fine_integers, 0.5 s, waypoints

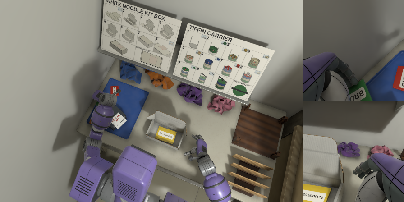R 457 -157 960, 2 50 -86, 100 -3 0, 96, tips 15 -10 124, 21 103 125, 4 104 125, -12 104 122. L 503 449 913, 5 3 -100, -18 -98 -4, 38, tips 14 -19 125, 21 -70 125, 4 -73 125, -12 -66 122. Base. Camera 87 -100 2332, 35 17 -92, 43 -90 -1
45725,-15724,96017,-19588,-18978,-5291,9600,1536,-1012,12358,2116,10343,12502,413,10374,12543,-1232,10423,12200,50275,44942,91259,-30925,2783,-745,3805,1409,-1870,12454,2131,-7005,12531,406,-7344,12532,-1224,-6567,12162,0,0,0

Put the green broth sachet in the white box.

45718,-15736,96016,-19592,-18980,-5296,9600,1520,-933,12331,2112,10294,12498,384,10370,12540,-1235,10405,12204,48851,37351,92358,-27983,11431,-1636,2361,1616,-3740,12041,2100,-6012,12272,400,-6704,12341,-1226,-6561,12165,13,0,0
